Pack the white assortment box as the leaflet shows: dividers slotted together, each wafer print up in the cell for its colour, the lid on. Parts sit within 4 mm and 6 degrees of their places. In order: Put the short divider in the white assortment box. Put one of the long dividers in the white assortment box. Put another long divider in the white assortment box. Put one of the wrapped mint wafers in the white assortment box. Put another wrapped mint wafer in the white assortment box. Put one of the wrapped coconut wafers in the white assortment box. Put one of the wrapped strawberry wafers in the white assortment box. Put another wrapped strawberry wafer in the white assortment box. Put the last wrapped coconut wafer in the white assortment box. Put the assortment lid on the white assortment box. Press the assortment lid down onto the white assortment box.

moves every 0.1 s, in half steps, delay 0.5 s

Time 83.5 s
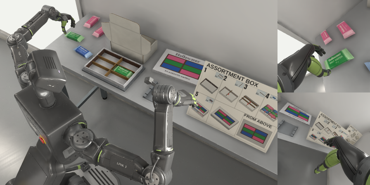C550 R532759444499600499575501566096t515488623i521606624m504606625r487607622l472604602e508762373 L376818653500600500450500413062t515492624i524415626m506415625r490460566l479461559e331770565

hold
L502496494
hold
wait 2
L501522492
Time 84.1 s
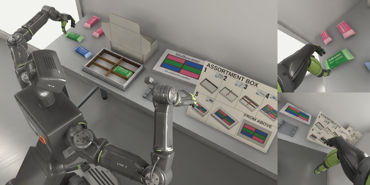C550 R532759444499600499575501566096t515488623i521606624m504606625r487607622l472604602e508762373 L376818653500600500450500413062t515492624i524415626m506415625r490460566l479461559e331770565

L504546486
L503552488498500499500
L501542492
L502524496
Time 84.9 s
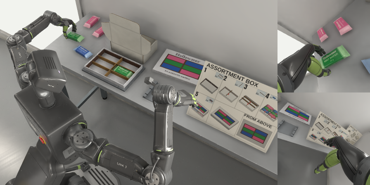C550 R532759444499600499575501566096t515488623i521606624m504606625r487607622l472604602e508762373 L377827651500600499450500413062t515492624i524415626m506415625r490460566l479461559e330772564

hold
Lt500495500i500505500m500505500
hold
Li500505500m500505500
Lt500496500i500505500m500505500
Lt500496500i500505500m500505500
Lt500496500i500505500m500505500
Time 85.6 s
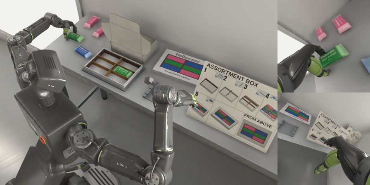C550 R532759444499600499575501566096t515488623i521606624m504606625r487607622l472604602e508762373 L377830651500600499450500413062t515492624i524415626m506415625r490460566l479461559e330772564

Lt500501500i500501500m500502500
Lt501489498i499505499m500505498r500500499l500500499
Lt501476495i499511498m500510497r500500497l500500498
Lt502467492i498515497m500514496l501500497
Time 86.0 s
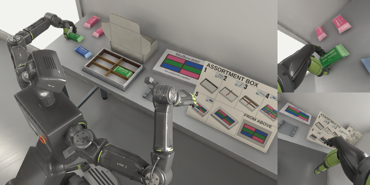C550 R532759444499600499575501566096t515488623i521606624m504606625r487607622l472604602e508762373 L377830651500600499450500413051t515487625i524421626m506421625r490460566l479461559e330772564

L499494497r500500497
L499488497t503468492i498517497m499516496r500500497l501499497
L501478498i499517496m499516495
L501466498r500500497l500500498
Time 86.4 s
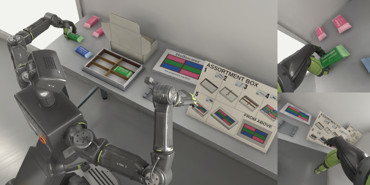C550 R532759444499600499575501566096t515488623i521606624m504606625r487607622l472604602e508762373 L377830651500600499450500413046t515485624i524424625m506425625r490460565l479461559e330772564

L503454493r500499497l500500498
L509444484501502503500
L529446463504502506500
L555460432509502510500r499499498l500499498
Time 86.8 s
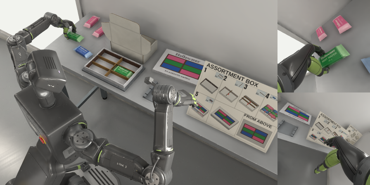C550 R532759444499600499575501566096t515488623i521606624m504606625r487607622l472604602e508762373 L377828651500600499450500413043t515483624i523425625m506425625r490460561l479461555e330772564

L573474412510502513500
L579480403510502513500
L582482400510502513500r500498499l500499499
Re498500499 L582484400511504516500e519494511
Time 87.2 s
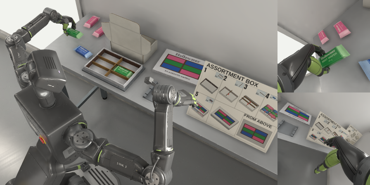C550 R532759444499600499575501566096t515488623i521606624m504606625r487607622l472604602e508762373 L379819649499600500449500414043t515483624i524425625m506425625r490459558l479460553e329771563

L584484401509504515500e535492520
L583484403510502513500
L581486402509502515500
L581486402509504515500
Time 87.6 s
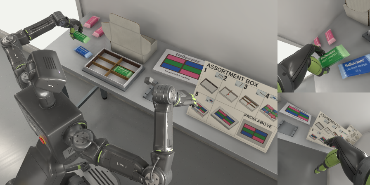C550 R532759444499600499575501566096t515488623i521606624m504606625r487607622l472604602e508762373 L394814631490599508448501415043t515483624i524425625m506425625r490459556l478459551e325769561

L581486404509504515500e589490530
L577486407510502513500
L561498424508502512500
L537524450503502508500
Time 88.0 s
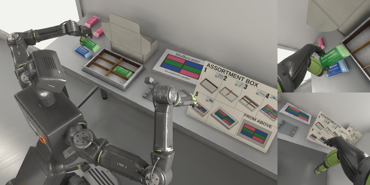C550 R532759444499600499575501566096t515488623i521606624m504606625r487607622l472604602e508762373 L411811611480597516446503416043t515483624i524425625m506425625r490457556l478459551e331768565

L515530476
L503516493500500500500
hold
hold
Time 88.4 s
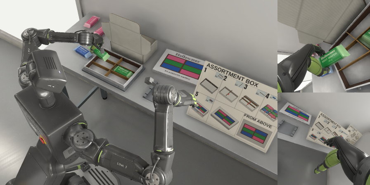C550 R532759444499600499575501566096t515488623i521606624m504606625r487607622l472604602e508762373 L428808591471593524444504417043t515483624i524425625m506425625r490457556l478459551e350767571

hold
L498498499
hold
hold
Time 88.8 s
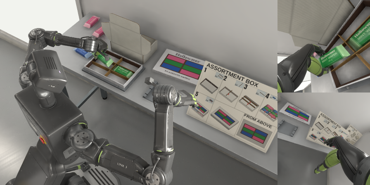C550 R532759444499600499575501566096t515488623i521606624m504606625r487607622l472604602e508762373 L432812586468591525444503417043t515483624i524425625m506425625r490457556l478459551e358769572

hold
hold
L497498501
hold
L496498500
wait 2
L503514503502500505500
L508528506502502510500
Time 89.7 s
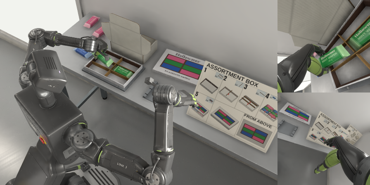C550 R532759444499600499575501566096t515488623i521606624m504606625r487607622l472604602e508762373 L431813587468591525444503417043t515483624i524425625m506425625r490457556l478459551e358769572

L507532503
L503526499
L500522496
L502516496
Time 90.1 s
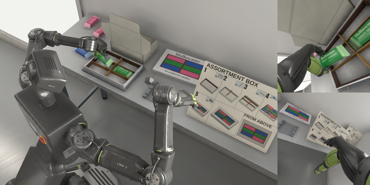C550 R532759444499600499575501566096t515488623i521606624m504606625r487607622l472604602e508762373 L431813587468591525444503417043t515483624i524425625m506425625r490457556l478459551e358769572

L501508498
hold
hold
L498496499t502475494i499512498m500511497
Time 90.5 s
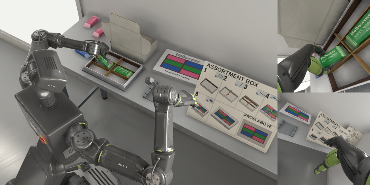C550 R533759444499600499575501566096t515488623i521606624m504606625r487607622l472604602e508762373 L433820587464590526443501418043t515483624i524425625m506425625r490457556l478459551e361771573

L498494499t501491499i500504499m500504499
Lt500501500i500499500m500499500
Lt500503500i500497500m500497500
Lt500505500i500495500m500495500
L497494501t500508500i500490500m500490500r500502504l500500503
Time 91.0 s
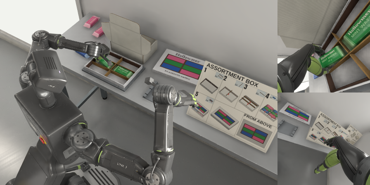C550 R532759444499600499575501566096t515488623i521606624m504606625r487607622l472604602e508762373 L433821587465590526443501418043t515483624i524425625m506425625r490457556l478459551e361772573

L491468505t500506500i500493500m500493500r500501504l500501503e488480502
L476446516496502494500t500502500r500502507l501502506
L442454543487504486500l500501503
L408478572480508476500r500500503
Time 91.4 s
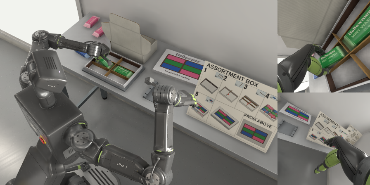C550 R532759444499600499575501566096t515488623i521606624m504606625r487607622l472604602e508762373 L433821587465590526443501418049t515486624i524423625m506423625r490457556l478459551e361772573

L388492587477510473500r500500502l500500502
L385496590476508470500r500500502
L392496589478508471500
L402502582479508473500r500500502l501500501
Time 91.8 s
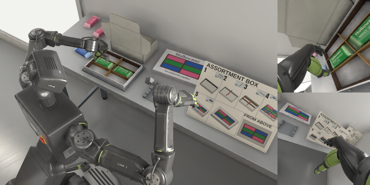C550 R533759444499600499575501566096t515488623i521606624m504606625r487607622l472604602e508762373 L430814590468591525442501419062t515492624i524415625m506415625r490459562l478460556e358769572

L430520557486506481500l501500501
L461536531491504490500
L484528511497502497500l500501501
hold
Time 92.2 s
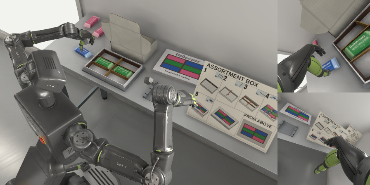C550 R532759444499600500575501566096t515488623i521606624m504606625r487607622l472604602e508762373 L408813607488599509437499422062t515492625i524415625m506415625r490459565l478460558e328769563

hold
hold
hold
hold
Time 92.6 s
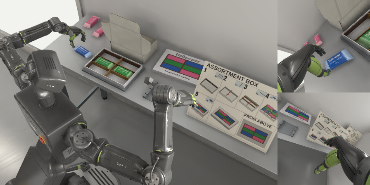C550 R532759444499600499575501566096t515488623i521606624m504606625r487607622l472604602e508762373 L396818618500600500434500425062t515492625i524415625m506415625r490459566l479460559e317769556

hold
L502498496
L503498497
hold
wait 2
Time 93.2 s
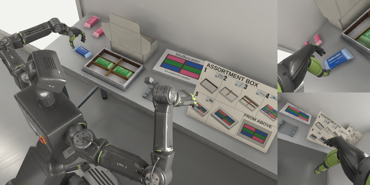C550 R532759444499600499575501566096t515488623i521606624m504606625r487607622l472604602e508762373 L395818618500600500434500425062t515492625i524415625m506415625r490459566l479461560e317769556

L497524492498498499500
L497548488498496499500
L496552489
L498542495
L499524497
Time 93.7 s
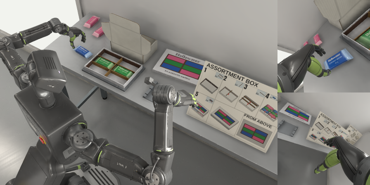C550 R532759444499600499575501566096t515488623i521606624m504606625r487607622l472604602e508762373 L396818618500600500434500425062t515492625i524415625m506415625r490459566l479461560e317769556

hold
hold
hold
hold
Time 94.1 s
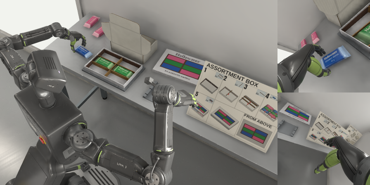C550 R532759444499600499575501566096t515488623i521606624m504606625r487607622l472604602e508762373 L395826616500600499435499424062t515492625i524415625m506415625r490459566l479461560e317769556

Lt500495500i500505500m500505500
hold
Li500505500m500505500
Lt500496500i500505500m500505500
Lt500496500i500505500m500505500
Lt500496500i500505500m500505500
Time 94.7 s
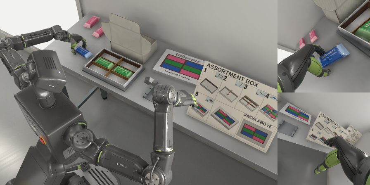C550 R532759444499600499575501566096t515488623i521606624m504606625r487607622l472604602e508762373 L395829616500600499435500424062t515492625i524415625m506415625r490459566l479461560e317770556

Lt500500499i499500500m499500500
Lt501488499i499505500m500504499r500500498l500499499
Lt502476495i499510498m500510497r500500497l501500497
Lt502468492i499516497m500515496
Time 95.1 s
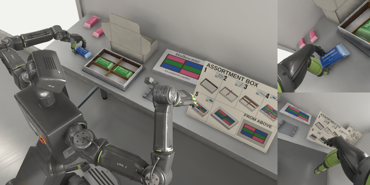C550 R532759444499600499575501566096t515488623i521606624m504606625r487607622l472604602e508762373 L395829616500600499435500424051t515486625i524421625m506421625r490459566l479461560e317770556

L501496498r500500497l501499497
L501490498t502469492i498518496m499517495r500500497l501499497
L500478500r500500497
L498468499r500500497l500500498
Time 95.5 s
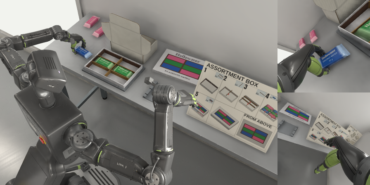C550 R532759444499600499575501566096t515488623i521606624m504606625r487607622l472604602e508762373 L395829616500600499435500424046t515484624i524423626m506424625r490459565l478461559e317770556

L503456493502498501500
L511440481503498503500r500499497l500500498
L529440454506498511500
L555454419511494520500
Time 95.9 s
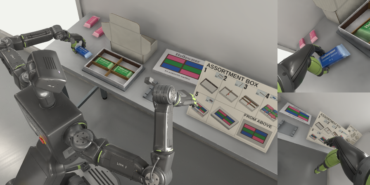C550 R532759444499600499575501566096t515488623i521606624m504606625r487607622l472604602e508762373 L396828616500600499435500424043t515482624i524424625m506424625r490460562l479460555e317770556

L574466395518492525500r499499498l500499499
Re499500502 L580470386519490526500e581494550
L578472385519490526500
L576472389519490526500
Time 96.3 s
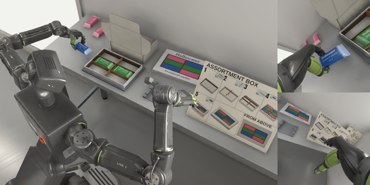C550 R532759444499600499575501566096t515488623i521606624m504606625r487607622l472604602e508762373 L397818613498600501436500423043t515483624i523425625m506425625r490459558l479460553e316769555

L563492405514492523500r500499499l500499499
L542518438509496515500
L519528467503498508500
L504516486
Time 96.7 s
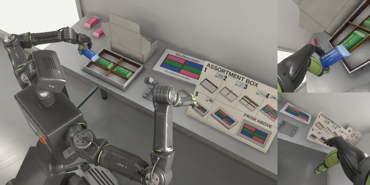C550 R532759444499600499575501566096t515488623i521606624m504606625r487607622l472604602e508762373 L412811592481597513441499419043t515483624i523425625m506425625r490458557l479459552e327769562

hold
hold
hold
hold
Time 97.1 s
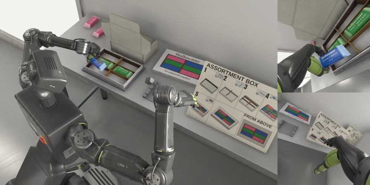C550 R533759444499600499575501566096t515488623i521606624m504606625r487607622l472604602e508762373 L423811576467592521445499416043t515483624i523425625m506425625r490457556l478458551e351768571

L504512502501500507500
L509528504503500514500
L507532503
L503526499e511504500
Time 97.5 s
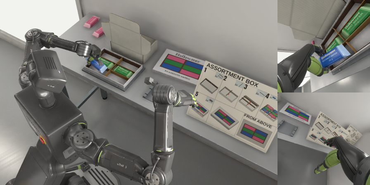C550 R532759444499600499575501566096t515488623i521606624m504606625r487607622l472604602e508762373 L423813575466592520445498416043t515483624i523425625m506425625r490457556l478458551e354769572

L500520496
L502514496
L501508498
hold
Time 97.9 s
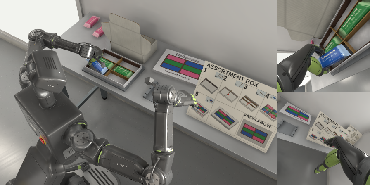C550 R532759444499600499575501566096t515488623i521606624m504606625r487607622l472604602e508762373 L424816575460589521445496416043t515483624i523425625m506425625r490457556l478458551e357770572

hold
hold
hold
hold
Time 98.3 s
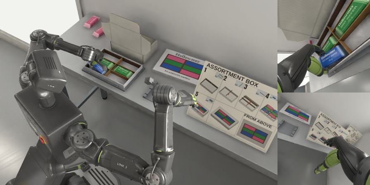C550 R532759444499600499575501566096t515488623i521606624m504606625r487607622l472604602e508762373 L425821575460589521445496416043t515483624i523425625m506425625r490457556l478458551e359771573

L496500500502500501500
hold
L496498500
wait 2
Lt500484497i500508499m500508498
L498496499t500499500i500501500m500501500
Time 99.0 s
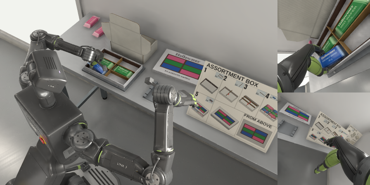C550 R532759444499600499575501566096t515488623i521606624m504606625r487607622l472604602e508762373 L425821575460589522445496416043t515483624i523425625m506425625r490457556l478458551e359771573

Lt500502500i500498500m500498500
L498496499t500504500i500496500m500496500
Lt500508500i500490500m500490500r500501502l500501501
L497492501t500508500r500503503l501502505
L493470506498504499500t500504500i500496500m500495500r500502506l500501504
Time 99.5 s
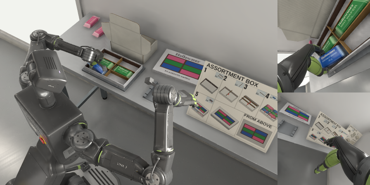C550 R532759444499600499575501566096t515488623i521606624m504606625r487607622l472604602e508762373 L425821575460589522445496416044t515483624i523425625m506425625r490457556l478458551e359771573

L487450516496510498500r500501504l501502504
L466458549491524496500t501499500m500501500l501501504
L445478583485540496500r500500502l501501504
L432492603483550495500t500499500r500500502
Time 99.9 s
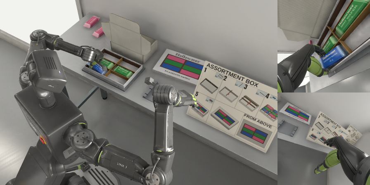C550 R532759444499600499575501566096t515488623i521606624m504606625r487607622l472604602e508762373 L425821575460589522445496416053t515488624i524420625m506420625r490458556l478458551e359771573

L430496607482554492500r500500502
L433498604482552492500r500500502l500500501
L438496599484548491500r500500502
L449496583489540491500r500500502
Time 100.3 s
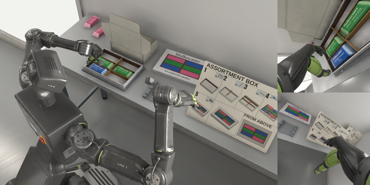C550 R533759444499600499575501566096t515488623i521606624m504606625r487607622l472604602e508762373 L422813580463590522438494422062t515492624i524415625m506415625r490460561l479461556e350768571

L461496560493530495500
L478498530497516497500
L492498509
L498498499
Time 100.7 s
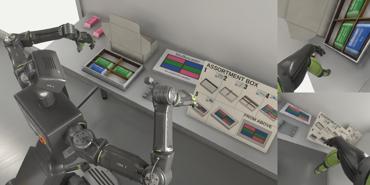C550 R532759444499600499575501566096t515488623i521606624m504606625r487607622l472604602e508762373 L408813602475595521414488451061t515491624i524415625m506415625r490460564l479461559e326768562

hold
hold
hold
hold
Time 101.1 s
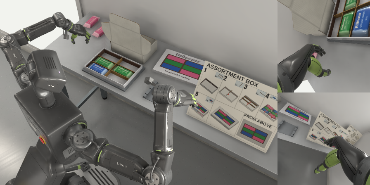C550 R532759444499600499575501566096t515488623i521606624m504606625r487607622l472604602e508762373 L400812615484597519404490472061t515491624i524415625m506415625r490460566l479461559e323769560

L501498498499502502500
hold
L501498498500500500500
L499498497
hold
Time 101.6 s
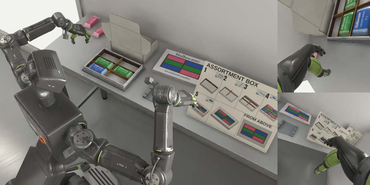C550 R532759444499600499575501566096t515488623i521606624m504606625r487607622l472604602e508762373 L400812615484597519404490472061t515491624i524415625m506415625r490460566l479461559e322769560

B501503498
B503511493
B506522486
B509533479
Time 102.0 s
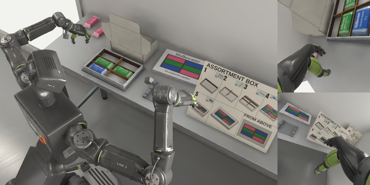C550 R532759444499600499575501566096t515488623i521606624m504606625r487607622l472604602e508762373 L401812615484597519404489473061t515491624i524415625m506415625r490460566l479461559e323769560

B512543473
B514551469
B516556465
B517558464
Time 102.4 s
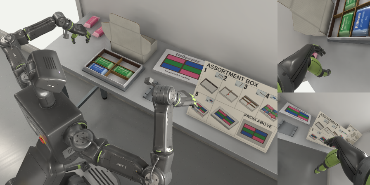C550 R532759443499600500576501565096t515488623i521606624m504606625r487607622l472604602e506762373 L401812616484597519404489474061t515491624i524415625m506415625r490460566l479461559e323769562

B517558463
B516555465
B514550468
B512543473
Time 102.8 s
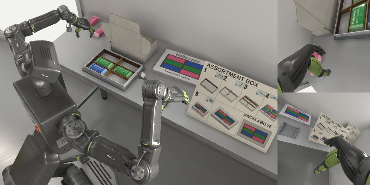C550 R523759450499600500580501559096t515488623i521606624m504606625r487607622l472604602e493762382 L406812632486597520402489481061t515491624i524415625m506415625r490460566l479461559e324769583

B509534479
B506523486
B503511493
hold
